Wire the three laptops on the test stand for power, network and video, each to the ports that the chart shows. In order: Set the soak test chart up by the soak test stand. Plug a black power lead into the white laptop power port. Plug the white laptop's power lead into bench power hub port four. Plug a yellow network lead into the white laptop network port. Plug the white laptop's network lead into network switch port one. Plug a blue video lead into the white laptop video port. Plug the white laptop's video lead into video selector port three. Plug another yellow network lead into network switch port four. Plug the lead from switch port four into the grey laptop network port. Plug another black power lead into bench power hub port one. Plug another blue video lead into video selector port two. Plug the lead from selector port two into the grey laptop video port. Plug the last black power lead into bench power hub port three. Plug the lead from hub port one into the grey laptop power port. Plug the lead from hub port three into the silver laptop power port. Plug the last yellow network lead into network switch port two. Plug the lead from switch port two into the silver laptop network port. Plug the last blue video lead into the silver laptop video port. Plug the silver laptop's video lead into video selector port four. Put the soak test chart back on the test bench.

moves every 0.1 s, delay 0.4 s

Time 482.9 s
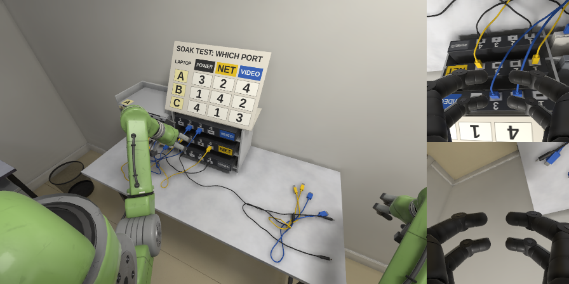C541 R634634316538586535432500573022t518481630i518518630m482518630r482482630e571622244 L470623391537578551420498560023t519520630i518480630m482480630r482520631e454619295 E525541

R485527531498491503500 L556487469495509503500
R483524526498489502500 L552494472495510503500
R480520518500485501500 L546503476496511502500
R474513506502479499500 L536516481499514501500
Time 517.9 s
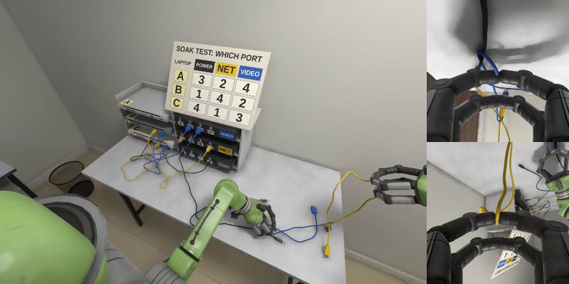C541 R610606327455564562419500441000t518492631i518507631m482505631r482495631e586605247 L555675329570570489517499599000t519507630i518495630m482495631r482505631e468641272 E525541

L499500500
hold
hold
hold
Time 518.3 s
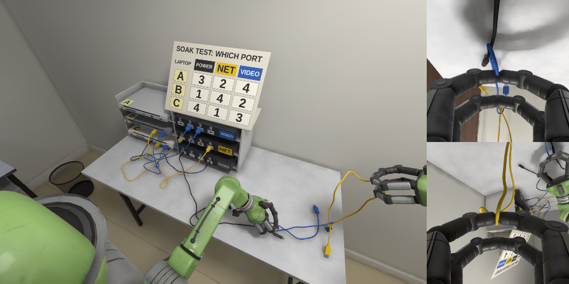C541 R610606327455564563419500441000t518492631i518507631m482505631r482495631e586605247 L556670328570570489517499599000t519507630i518495630m482495631r482505631e468640273 E525541

hold
hold
L501496499
L504491499
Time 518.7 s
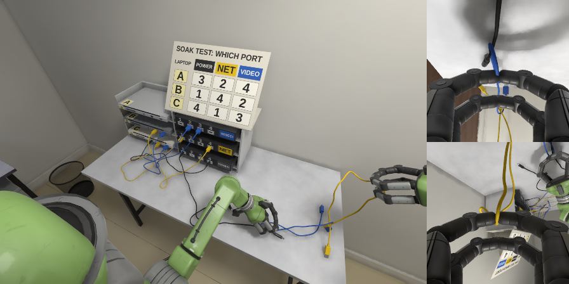C541 R610606327455564562419500441000t518492631i518507631m482505631r482495631e586605247 L556670328570570489517499599000t519507630i518495630m482495631r482505631e468640273 E525541

L507485500
L510481500
L511478500
L511476500
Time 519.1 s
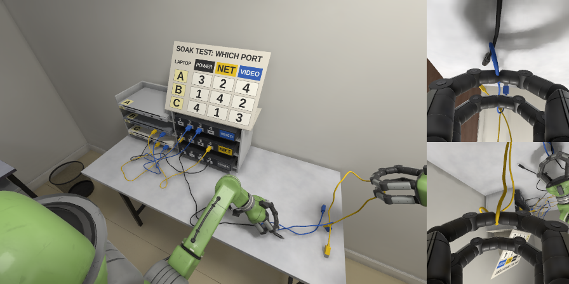C541 R610606327455564562419500441000t518492631i518507631m482505631r482495631e586605247 L556669328570570489517499599000t519507630i518495630m482495631r482505631e468640273 E525541

L511475500
L511477500
L509476501
L506475501
